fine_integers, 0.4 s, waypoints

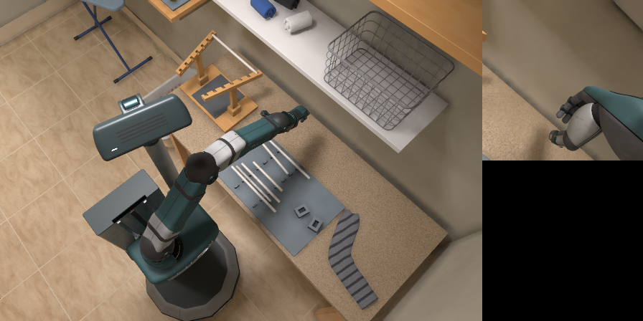R 16 715 257, -3 16 -99, 0 99 16, 26, tips 15 27 124, 21 67 125, 4 67 125. Base. Camera 444 75 1531, -32 26 -91, 66 75 -3
1596,71480,25694,90,-30999,-2482,2573,1494,2657,12385,2108,6725,12529,361,6735,12481,0,0,0

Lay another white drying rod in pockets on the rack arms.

3317,58086,17492,245,-31214,-2884,2565,1487,2654,12380,2109,6718,12531,361,6720,12478,23,0,-5
